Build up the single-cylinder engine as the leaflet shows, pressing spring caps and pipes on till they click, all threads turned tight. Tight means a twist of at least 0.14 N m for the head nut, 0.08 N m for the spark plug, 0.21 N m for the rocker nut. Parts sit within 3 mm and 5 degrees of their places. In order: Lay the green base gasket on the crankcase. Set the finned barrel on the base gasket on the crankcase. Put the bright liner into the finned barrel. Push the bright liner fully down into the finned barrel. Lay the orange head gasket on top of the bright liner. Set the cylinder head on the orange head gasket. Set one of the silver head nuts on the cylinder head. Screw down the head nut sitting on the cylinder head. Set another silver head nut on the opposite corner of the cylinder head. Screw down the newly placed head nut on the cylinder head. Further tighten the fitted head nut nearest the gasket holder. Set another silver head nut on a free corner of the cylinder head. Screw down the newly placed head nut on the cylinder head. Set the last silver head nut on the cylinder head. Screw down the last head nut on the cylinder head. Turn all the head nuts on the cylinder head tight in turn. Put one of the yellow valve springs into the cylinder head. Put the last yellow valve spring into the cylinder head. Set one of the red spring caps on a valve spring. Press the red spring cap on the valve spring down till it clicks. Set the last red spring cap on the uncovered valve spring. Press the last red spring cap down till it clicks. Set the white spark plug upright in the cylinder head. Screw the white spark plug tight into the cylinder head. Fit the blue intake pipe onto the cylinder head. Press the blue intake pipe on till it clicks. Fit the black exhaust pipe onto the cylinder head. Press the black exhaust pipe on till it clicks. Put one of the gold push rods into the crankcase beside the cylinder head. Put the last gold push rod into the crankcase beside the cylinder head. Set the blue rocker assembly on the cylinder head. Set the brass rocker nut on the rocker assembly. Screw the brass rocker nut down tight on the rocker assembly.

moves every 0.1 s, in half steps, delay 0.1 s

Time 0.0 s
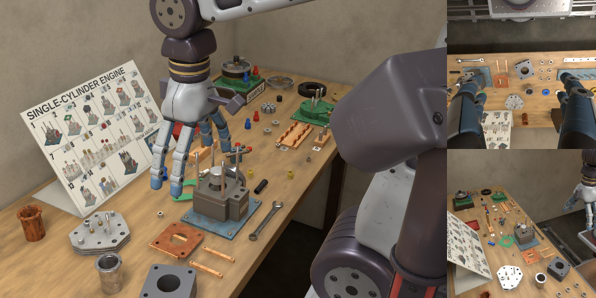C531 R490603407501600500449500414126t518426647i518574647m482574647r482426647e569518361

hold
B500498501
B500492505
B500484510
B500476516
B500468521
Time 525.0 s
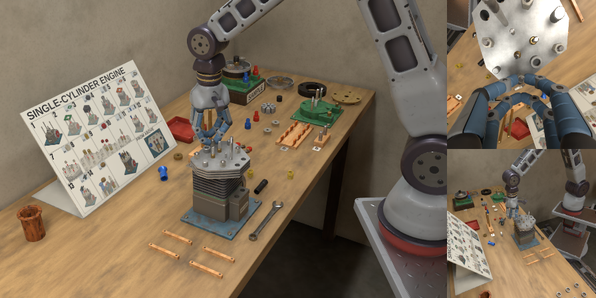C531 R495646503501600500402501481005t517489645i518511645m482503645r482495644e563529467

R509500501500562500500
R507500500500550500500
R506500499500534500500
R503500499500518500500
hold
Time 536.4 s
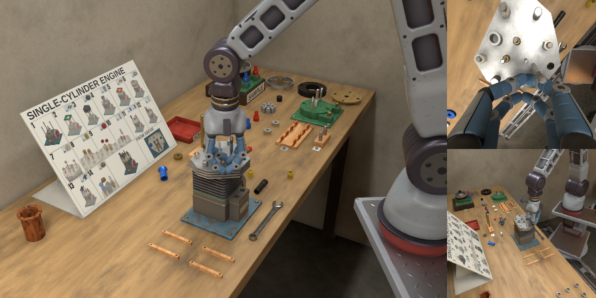C531 R503646471500600501600500509000t521502639i518513645m482508645r482493646e573522452

Rt497469509i500508501m500511501
R495504487t497466509
Rt497478504i500501501
R498502499498500499500t499497501
Rt500505499i500493498m500493498r500507498
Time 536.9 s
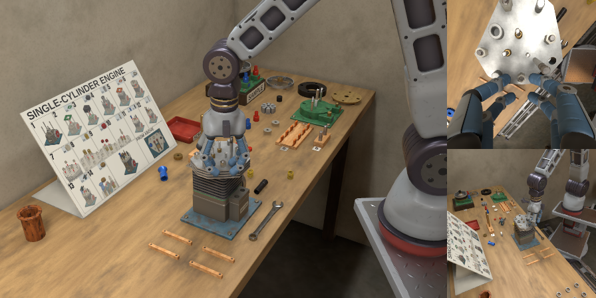C531 R503646469500600500600500509029t518474647i518520646m482519646r482481646e573522452

R497502501t500522492i500473488m500472487r500528487
R499500502t501535482i500456471m500456470r500544471
Rt500532481i500458470m500459470r500541470
Rt500492505i500510504m500514506r500486506
Rt500490505i500512504m500515506r500485506
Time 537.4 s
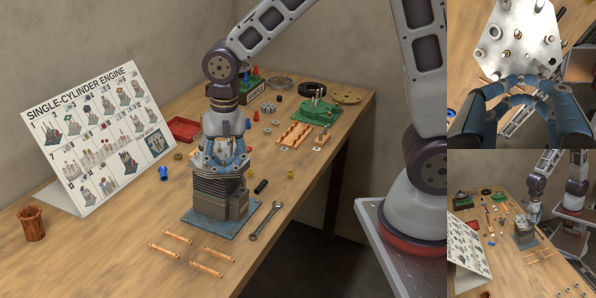C531 R503646469501600500600499509010t518487644i518513645m482507643r482493643e572522452

R497496501t500488505i500513504
Rt500494502
hold
hold
R500480500t500501500i500501501
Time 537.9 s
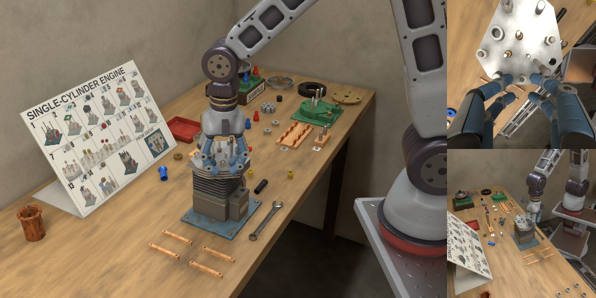C531 R502645469501600500600499509028t518478647i518523647m482519647r482481646e572522452

R500456500500498500500
R500426500500494500500t500502499i500498500
R496414502500486500500i500496499
R494426505500458500500
R489454509500430500500
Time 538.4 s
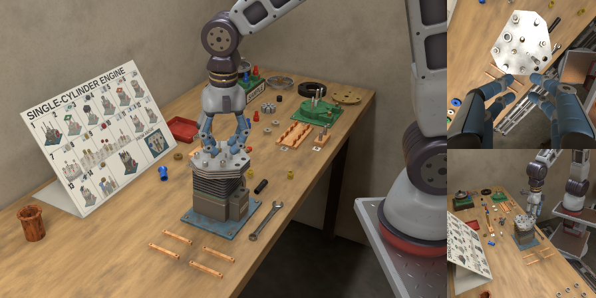C531 R502629470500600500597500524024t518480647i518521647m482519647r482481646e581519450

R485482511500414500500
R484496513500408500500
R484506513501406498500
R484508513500406500500
R484510513500406500500
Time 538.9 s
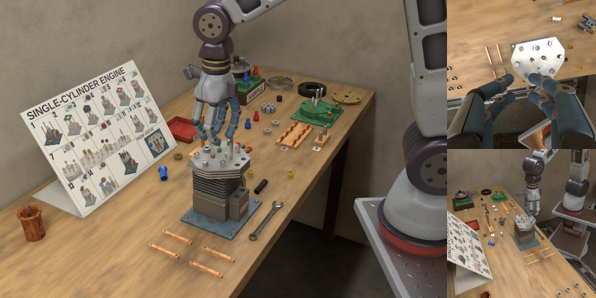C531 R497627473500600500542500591023t518480647i518520647m482519647r482481646e578521451

R484510513500406500500
R485510511500404500500
R484508513502404501500
R484508513502406501500
R485510511500406500500
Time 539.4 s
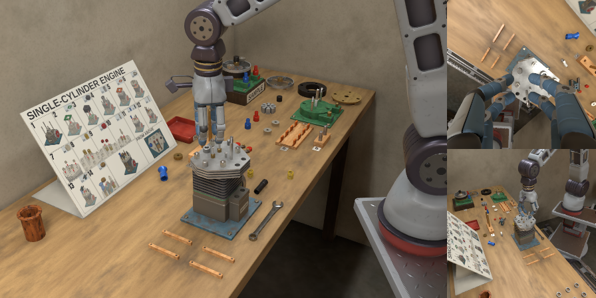C531 R493630476500600500467500594023t518480647i518520647m482519647r482481646e573522453

R485508511500406500500
R484508513500406500500
R485508514500406500500
R485510514500406500500
R485508511500406500500
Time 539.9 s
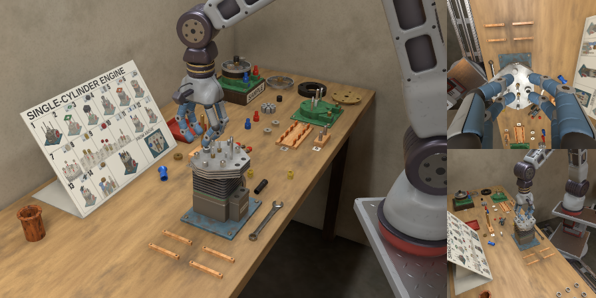C531 R489632480500600500405500530023t518480647i518520647m482519647r482481646e569524455

R483510510500406500500
R485508511500406500500
R484508513502406501500
R484508513502406501500
R484510513500406500500
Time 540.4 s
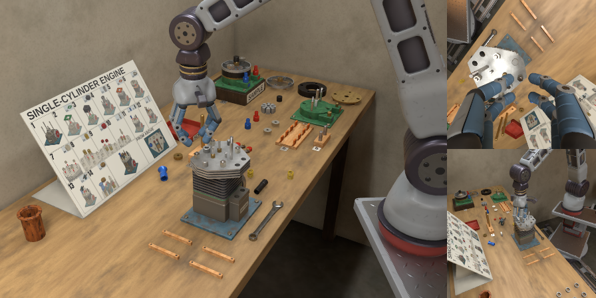C531 R485634483500600500414500449023t518480647i518520647m482519647r482481646e564526457

R485516511500408500500
R488522511500416500500
R492532509500442500500
R494538505500470500500
R497528501502488501500
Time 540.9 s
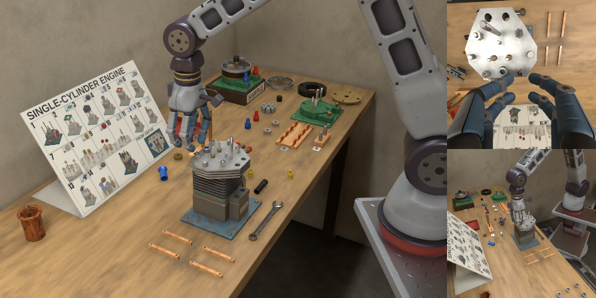C531 R482641485501600499451500413023t518480647i518520647m482519647r482481646e559529460

hold
hold
hold
hold
R501508498501498498500
R501516498502498497500
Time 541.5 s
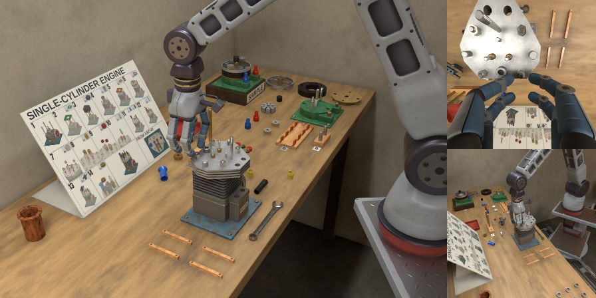C531 R482642485500600500453500412023t518480647i518520647m482519647r482481646e558530460

R501520498509498494500
R500516500512500494500
R499508497508500496500
hold
R500502500
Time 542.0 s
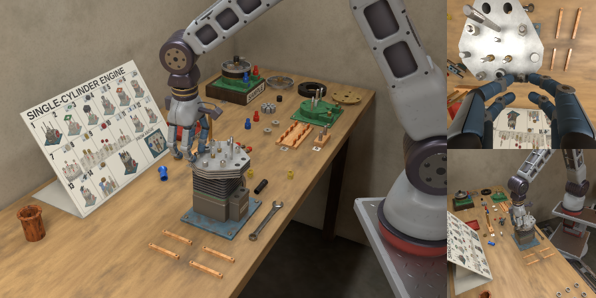C531 R483646485504600506454507412022t518481646i518519646m482519647r482481646e556531459

hold
Rt500501500i500499500m500498500r500501500
R499504502t500505500i500496500m500495500r500505500
R499506502
Rt500505500i500496500m500495500r500505500
Rt500505500i500496501m500495500r500505500
R502504501t500505500m500495500r500505500
Rt500499500i500497501m500495500r500505500
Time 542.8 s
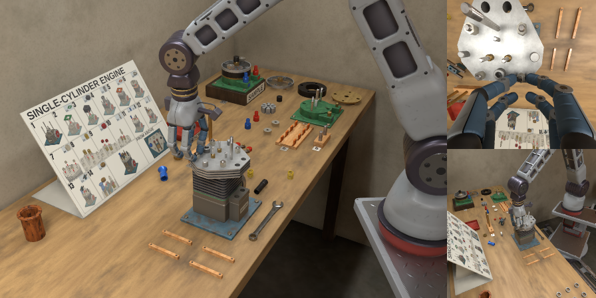C531 R482646485504600506454507412011t518487647i518514646m482512647r482488647e555531459

Ri500499501m500495500r500505500
Ri500501500m500495500r500505500
Rm500495500r500505500
Rt500509496i500488495m500488494r500511494
Rt500527486i500464479m500466476r500534476
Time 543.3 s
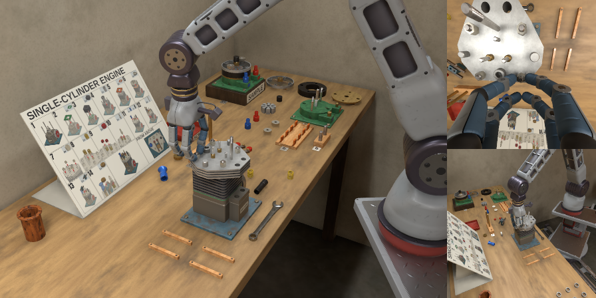C531 R482646485504600506454507412011t518486646i518513646m482506647r482494647e555531459

Rt500539472i500449457m500452452r500548453
Rt500541468i500447449m500450446r500550446
Rr500549447
R500500500502502501500i500448450m500451448r500549448
R502500504503524499500
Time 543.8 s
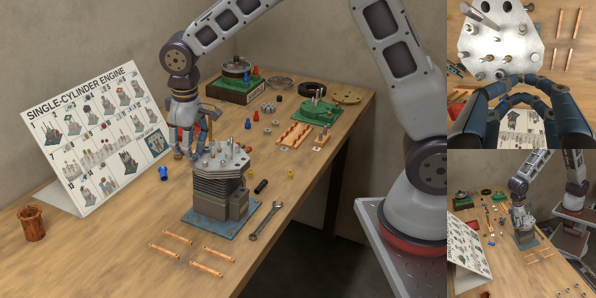C531 R483646485504600507452508413005t518489645i518511645m482504644r482496644e555531459

R503500507503546499500
R503500507501546498500
R502500504501532498500
R501500503500516500500
hold
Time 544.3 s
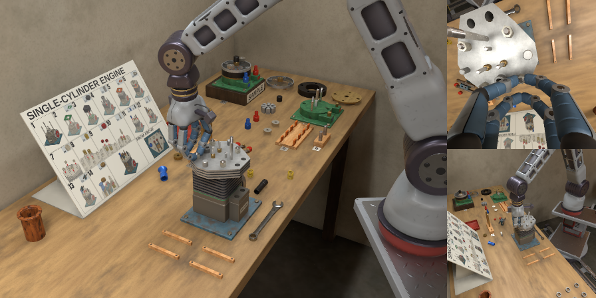C531 R483646486507600506430509429005t516489645i518511644m482504644r482496644e555532459

hold
Rt502532479i500455466m500458464r500542464
Rt501512495i500482492m500483491r500517491
Rt500499500i500500501m500499500r500501500
Rm500501500r500499500
Ri500501500
Rt500500499m500500499r500500499
Rt500498499i500502499m500501499r500499499
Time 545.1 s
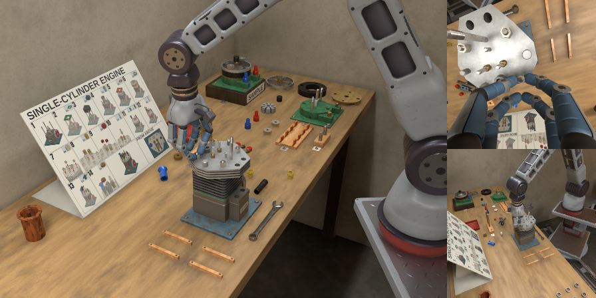C531 R483646486507600506429509430011t516486645i518513645m482507645r482493645e555532459

Rt501494500i500506500m500507500r500493500
Rt502492501i500508501m500511501r500490501
Rt502495502i500509502r500490502
Ri500509502m500507501r500493501
Ri500509503r500496501
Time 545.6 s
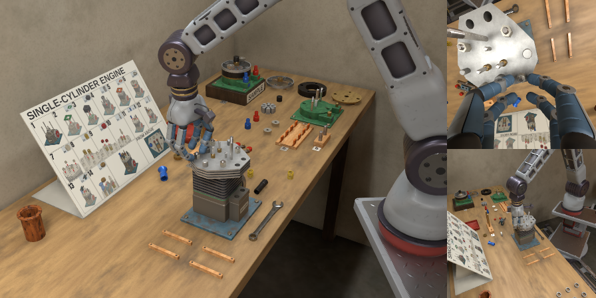C531 R483646486507600506429509430022t518481646i518519645m482518646r482482646e555532459

Rt501498501i500508503
Rt501497501i500508503
R500500500m500501500
Rt501497501i500508503
Rt500497501i500503501
Rt500497501i500495499
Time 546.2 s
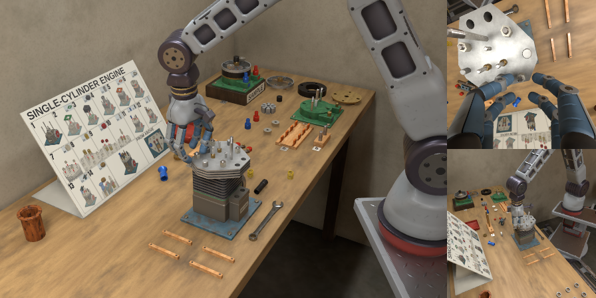C531 R483646486507600506429509430030t519480647i518527648m482519646r482481647e555532459

Rt500496501i500493499
Ri500494499
hold
R502498501
R502484501
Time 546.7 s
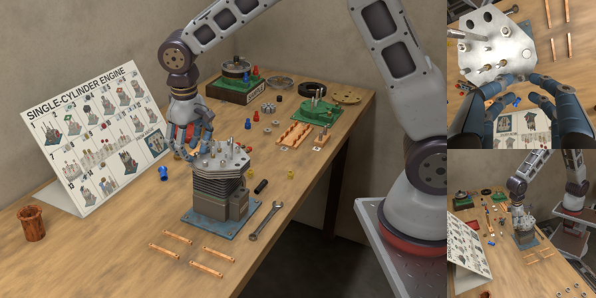C531 R483645486507600506429509430024t519480647i518520647m482519646r482481647e555532459

R503466499500502500500
R510454492500508500500t499497500
R520454482499520502500t499502499
R543460462497542505500t500504499
R564466447495562507500
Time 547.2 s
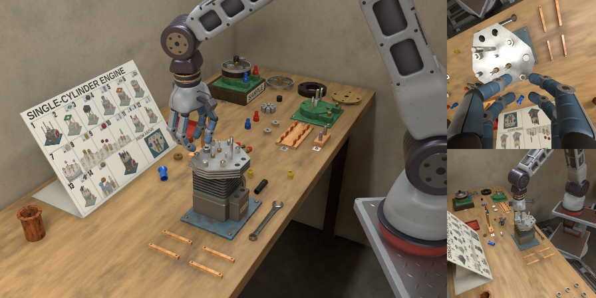C531 R490635481505600503416506447025t518479647i518520647m482519646r482481647e563527456

R574470439496568509500t500502500
R568482445497564508500
R550512459497546505500
R526544477498528503500
R511556491
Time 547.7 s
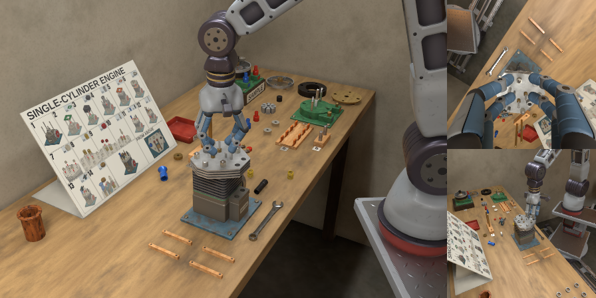C531 R502637470500600500401500486023t518480647i518520647m482519646r482481647e578521451

R504546498500504500500
R500528500
hold
hold
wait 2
R500514500500496500500
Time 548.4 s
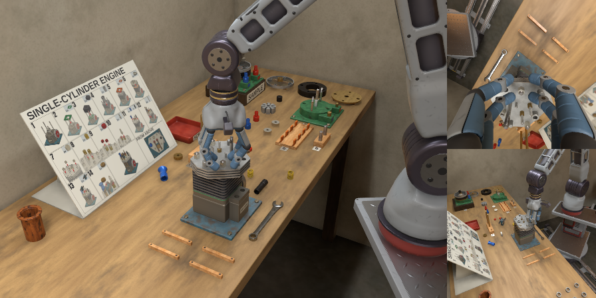C531 R502642470500600500401501487023t518480647i518520647m482519646r482481647e575522451

R501526498498494499500
R501522498
hold
R500500500
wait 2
R501500498
Rr500499500
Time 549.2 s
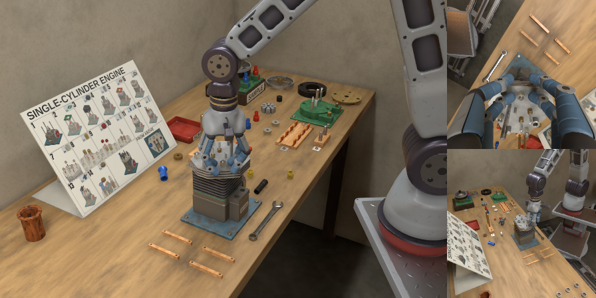C531 R503646469501600500401501484023t518480647i518520647m482519646r482481647e572522452

hold
hold
Rm500480494r500520494
Rm500476489r500524489
Rm500476489r500524489
Rm500477487r500524487
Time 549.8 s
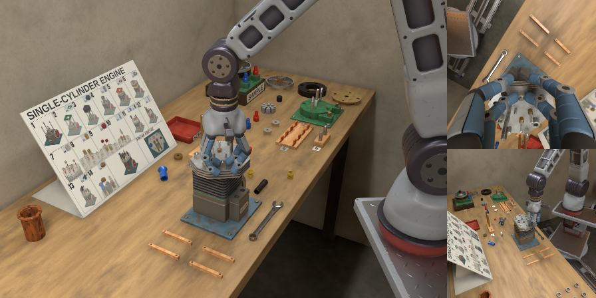C531 R503646469501600500401501484023t518480647i518520647m482511644r482488645e572522452

R500498500502500501500m500477487
hold
hold
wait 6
R496498499500528500500
R493500500500554500500
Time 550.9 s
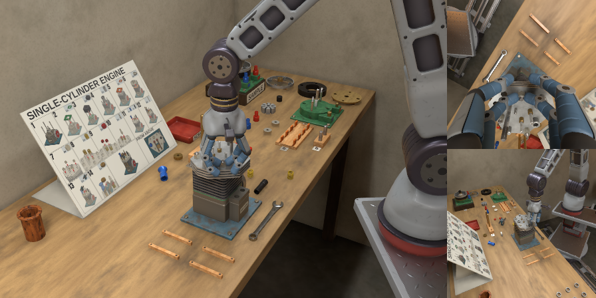C531 R503646469501600500401501486023t518480647i518520647m482511644r482488645e572522452

R493500500499552502500
R496498499499534502500
R497498501500518500500
R500500500
hold
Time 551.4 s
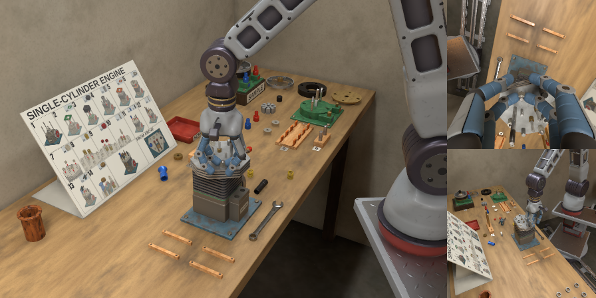C531 R501646469500600500402500519023t518480647i518520647m482511644r482488645e572523452

hold
R499498502492522504500
R497498505484544509500
R495496507481554514500
R497496505483552515500
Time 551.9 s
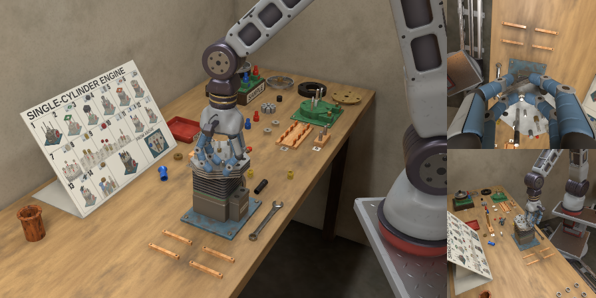C531 R500646470494599492410498543023t518480647i518520647m482511644r482488644e573522454

R498496506486542513500
R499498504492530509500
R501500503497516505500
R500500500499506502500
hold
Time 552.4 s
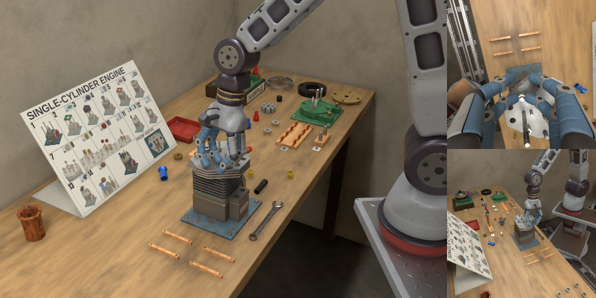C531 R500645470485598488422496562023t518480647i518520647m482512644r482489644e576521454

hold
hold
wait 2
R503502499
hold
hold
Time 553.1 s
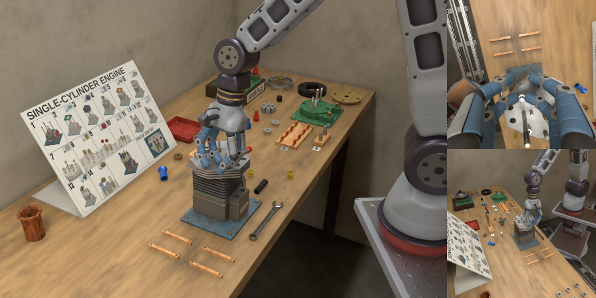C531 R500645470485598488422496562023t518480647i518520647m482512644r482489644e576521454

hold
hold
hold
hold
hold
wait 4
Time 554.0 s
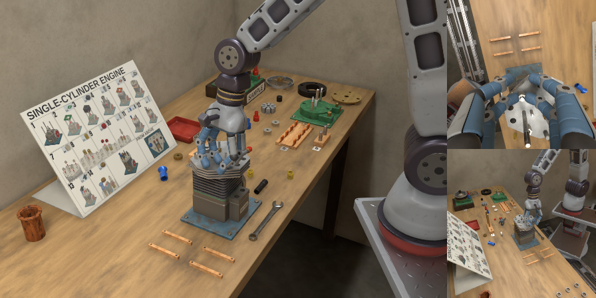C531 R500645470485598488422496562023t518480647i518520647m482512644r482489644e576521454

hold
hold
hold
hold
hold
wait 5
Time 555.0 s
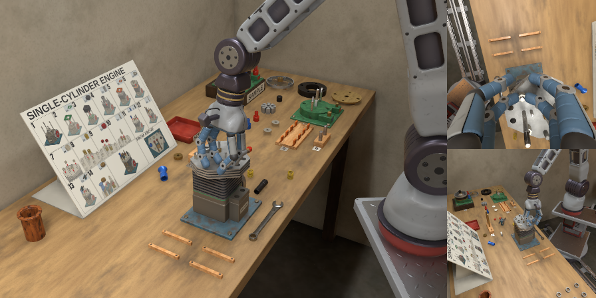C531 R500645470485598488422496562023t518480647i518520647m482512644r482489644e576521454

hold
hold
hold
hold
hold
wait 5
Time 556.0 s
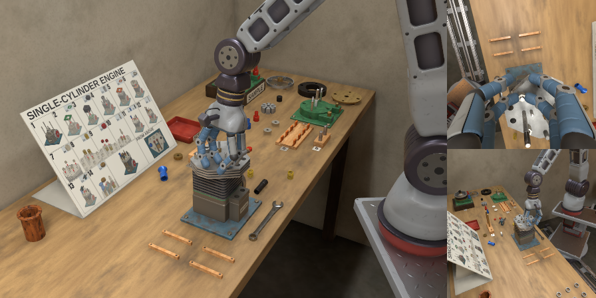C531 R500645470485598488422496562023t518480647i518520647m482512644r482489644e576521454

hold
hold
hold
hold
hold
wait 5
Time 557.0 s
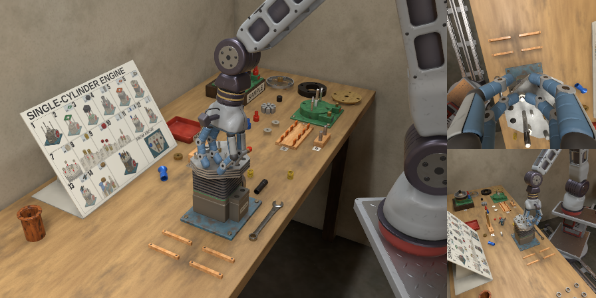C531 R500645470485598488422496562023t518480647i518520647m482512644r482489644e576521454

hold
hold
hold
hold
hold
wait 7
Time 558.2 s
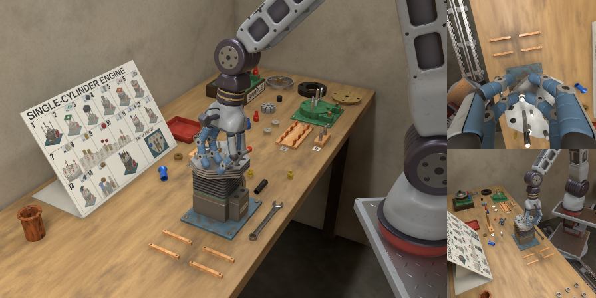C531 R500645470485598488422496562023t518480647i518520647m482512644r482489644e576521454

hold
hold
hold
hold
hold
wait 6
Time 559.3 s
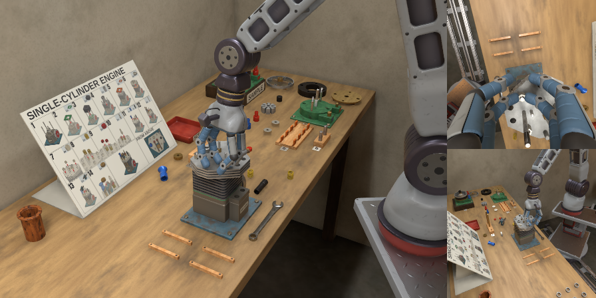C531 R500645470485598488422496562023t518480647i518520647m482512644r482489644e576521454

hold
Rm500512500r500486499
Rm500513498r500489497
Rm500511497r500489497
Rm500509500r500491501
Rm500500503r500498504
Rm500494504r500501504
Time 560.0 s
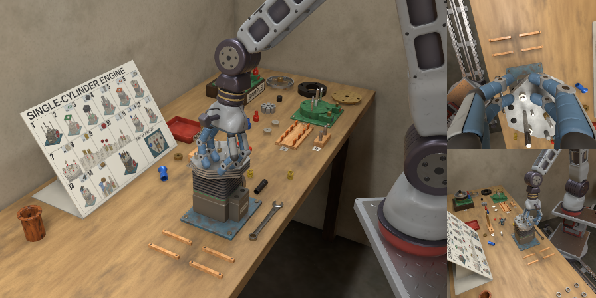C531 R500645470485598488422496562023t518480647i518520647m482525643r482476643e576521454

Rm500489503r500504503
Rm500490502r500507503
Rm500498500r500508503
R497504501m500503499r500509503
Rm500506497r500507501
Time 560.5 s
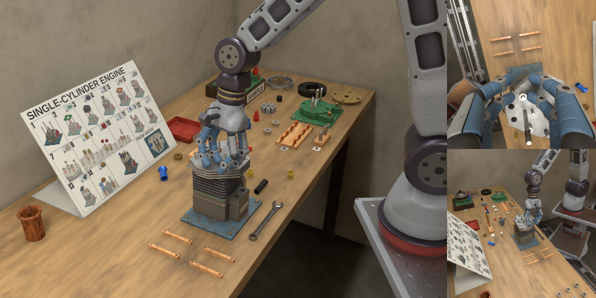C531 R500645470485598488422496563023t518480647i518520647m482517647r482481646e577521454

Rm500507497r500505499
R497506501m500503499r500498497
R497502501498496496500m500500501r500491497
R498496499498486492500r500489497
R502496497511458488500m500498502r500491500
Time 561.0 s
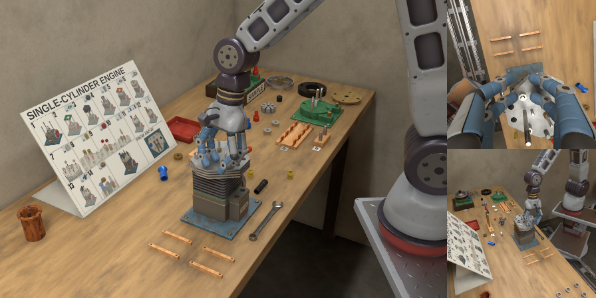C531 R500645470489598486420499559023t518480647i518520647m482521645r482480644e575522455

R506502492522428486500r500498502
R508506491524408490500r500502503
R513504495519400496500r500504502
R516502499510402500500
R513502502504412501500
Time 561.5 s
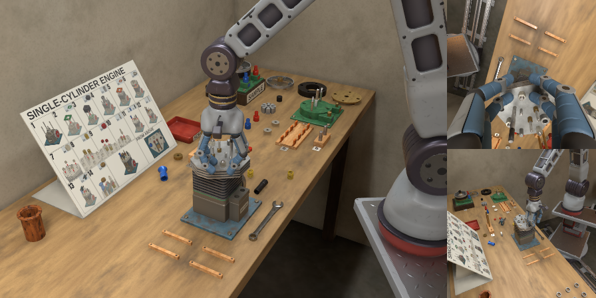C531 R503645469500600500401500486023t518480647i518520647m482520646r482479646e573522452

R508502503500434500500
R506500502500454500500
R502502501500476500500
R502500501
hold
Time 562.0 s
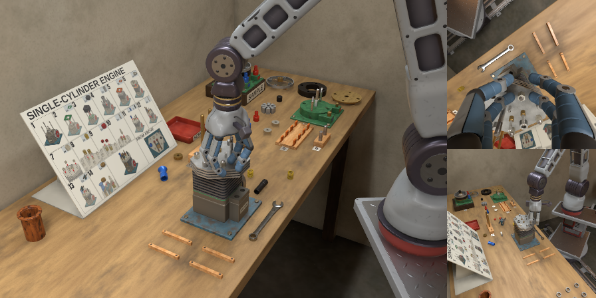C531 R504646470500600500413500451023t518480647i518520647m482520646r482480646e574522452

hold
hold
hold
R499500502501500498500
hold
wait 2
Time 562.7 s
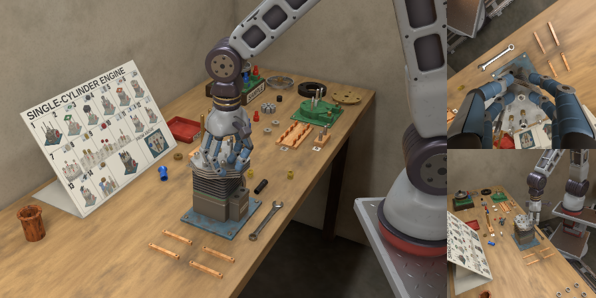C531 R504646470501600500413501451023t518480647i518520647m482520646r482480646e574522452

Rm500491501r500509501
Rm500476489r500524489
Rm500476489r500524489
Rm500493500r500506498
Rm500479488r500519490
R500498500m500477487r500523487
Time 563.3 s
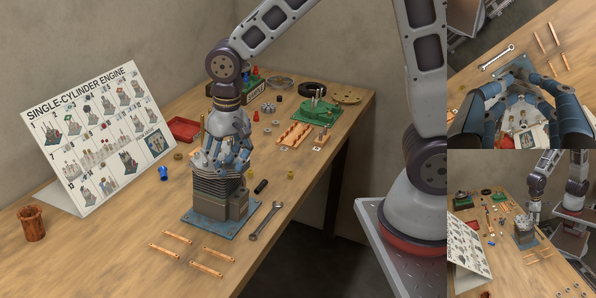C531 R504646470501600500413501451023t518480647i518520647m482512645r482487645e574522452

hold
Rr500524487
hold
Rr500523488
hold
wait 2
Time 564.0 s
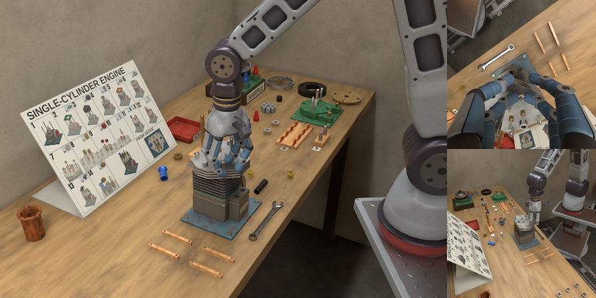C531 R504646470501600500413501451023t518480647i518520647m482511644r482488644e574522452

hold
R500496500
hold
hold
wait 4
R497500501500518500500
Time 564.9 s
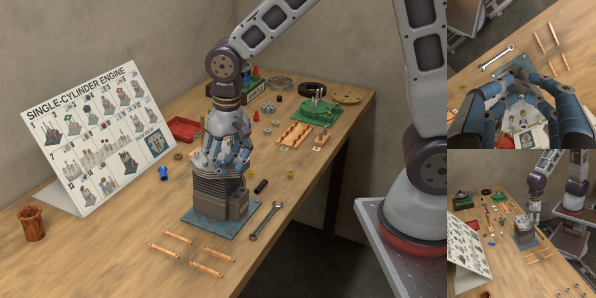C531 R504646470501600500413501451023t518480647i518520647m482511644r482488644e574522452

R496502499500538500500
R494500498502546501500
R494500498502544501500
R494500498500538500500
R496500499500528500500
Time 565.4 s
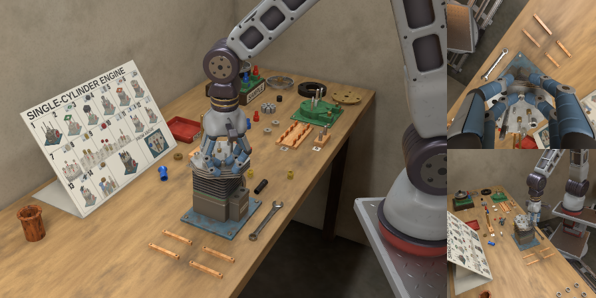C531 R503646470501600500401501484023t518480647i518520647m482512644r482488644e572522452

R499500497500516500500
hold
hold
hold
hold
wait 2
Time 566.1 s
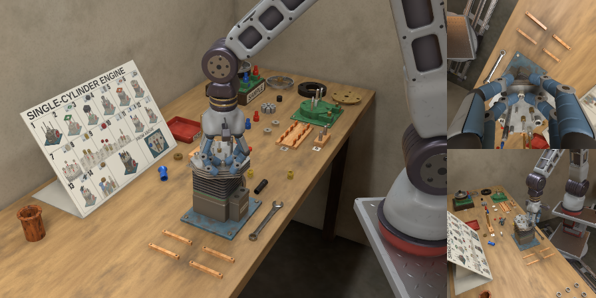C531 R502646470501600500400501491023t518480647i518520647m482511644r482488644e572522452

hold
hold
hold
hold
hold
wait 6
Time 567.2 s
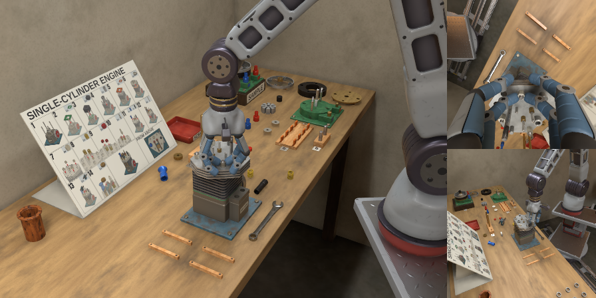C531 R502646470501600500400501491023t518480647i518520647m482511644r482488644e572522452

hold
Rm500479488r500522489
R501498496m500489495r500511495
R501496496m500499500r500501500
Rt500499500i500501500m500501500r500499500
R502496497
Rt500498500i500502500m500500499r500500499
